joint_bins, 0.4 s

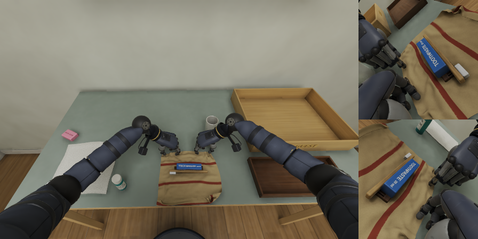R joints 42 33 -59 79 86 -65 -67, 498 -118 15, 0 0 -100, -8 100 0, 27, tips 15 17 124, 15 76 125, 6 43 75, -10 40 66, -22 39 60. L joints 34 21 -48 81 -111 70 122, 490 42 15, 0 0 -100, 3 100 0, 26, tips 15 -18 124, 15 -76 125, 6 -43 75, -10 -40 66, -21 -39 59. Torso joints 805. Base. Head 0 49. Camera 127 0 674, 66 0 -75, 0 -100 0

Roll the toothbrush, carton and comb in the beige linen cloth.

128 127 128 130 127 128 130 0 129 145 124 130 111 124 128 128 124 128 129 125 129 129 125 128 127 127 129 127 128 130 0 129 112 124 130 143 124 128 128 124 128 128 125 129 128 125 128 128 128 128 128 128
